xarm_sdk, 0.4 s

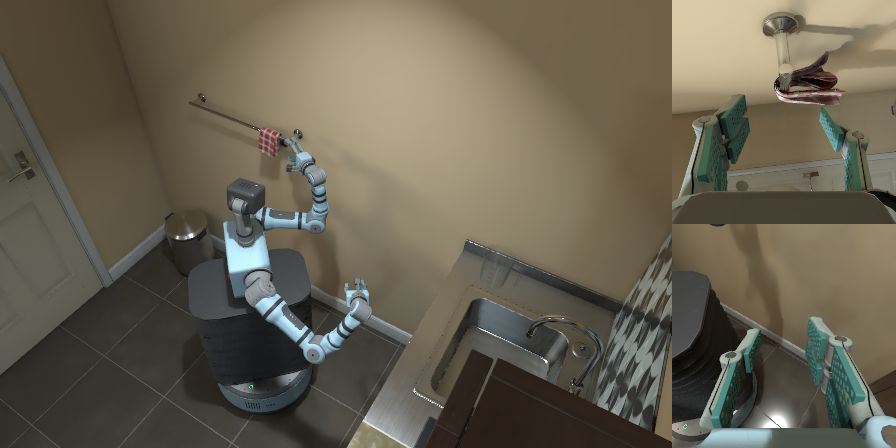R 405 -211 911, 14 85 -51, 98 -18 -2, 48. L 267 365 1182, -30 95 -5, -8 -8 -99, 76. Camera 39 -1401 2523, 17 68 -71, 97 -23 0
right.set_servo_cartesian([405.2, -211.5, 910.6, -178.2, -59.4, 78.3])
right.set_gripper_position(336)
left.set_servo_cartesian([267.5, 365.4, 1182.4, -93.0, 5.5, 16.9])
left.set_gripper_position(538)

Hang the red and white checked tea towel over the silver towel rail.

finish()
